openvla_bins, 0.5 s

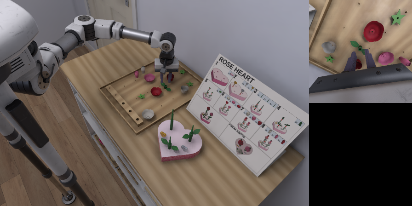R 57 -116 1141, 0 65 76, -100 1 -1, 26. Base. Camera 858, 0 -65 -76

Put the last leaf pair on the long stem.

129 145 148 129 130 130 60 128 128 128
